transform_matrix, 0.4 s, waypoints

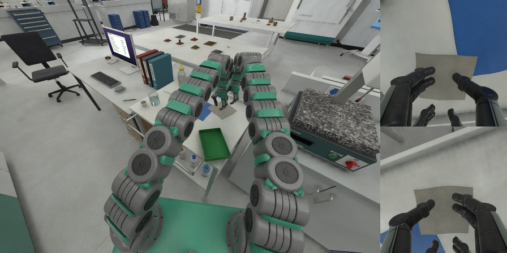R 827 -190 59, 2 -1 -100, -72 -69 -1, 32, tips 0 -25 145, 12 24 147, -12 24 147. L 751 -110 61, 4 -7 -100, 72 69 -1, 32, tips 0 25 146, 12 -24 146, -12 -24 146. Camera 28 9 639, 66 8 -75, 12 -99 0
right matrix: 0.692 -0.722 0.021 0.827 -0.722 -0.692 -0.009 -0.190 0.021 -0.009 -1.000 0.059; gripper: 0.032; thumb: 0.000 -0.025 0.145; index: 0.012 0.024 0.147; middle: -0.012 0.024 0.147
left matrix: -0.691 0.721 0.044 0.751 0.719 0.692 -0.067 -0.110 -0.079 -0.014 -0.997 0.061; gripper: 0.032; thumb: 0.000 0.025 0.146; index: 0.012 -0.024 0.146; middle: -0.012 -0.024 0.146

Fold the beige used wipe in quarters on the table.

right matrix: 0.693 -0.721 -0.010 0.824 -0.721 -0.693 -0.012 -0.183 0.002 0.016 -1.000 0.017; index: 0.012 0.024 0.146; middle: -0.012 0.024 0.146
left matrix: -0.700 0.715 0.001 0.748 0.714 0.699 -0.021 -0.104 -0.016 -0.014 -1.000 0.019; thumb: 0.000 0.025 0.145
